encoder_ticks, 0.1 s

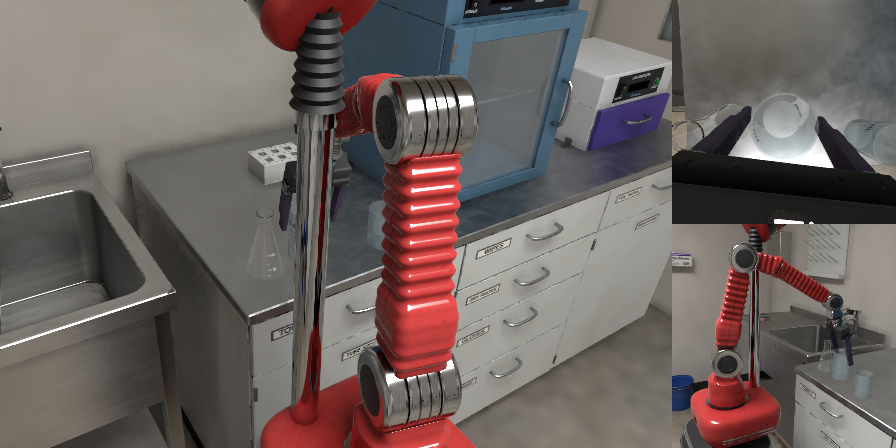R joints -74 4 115 2 43 -6, 154 502 93, 6 30 -95, 98 -18 1, 105. Camera -461 -457 802, 49 69 -53, 83 -56 6
1201,2092,3359,2068,2541,1977,105

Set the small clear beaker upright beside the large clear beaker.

1202,2083,3354,2068,2555,1977,105
